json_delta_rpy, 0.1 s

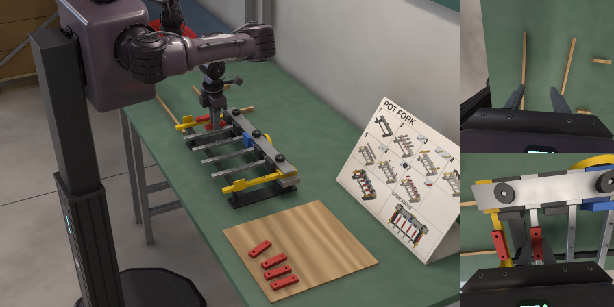R 373 23 101, 0 0 -100, -11 -99 0, 19. L 395 370 149, 0 0 -100, 100 -9 0, 54. Base. Camera -396 -1476 1084, 40 73 -55, 87 -50 -3

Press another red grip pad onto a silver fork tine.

{"right": {"position": {"x": -0.7, "y": 0.2, "z": 0.3}, "grip": 0.00}}
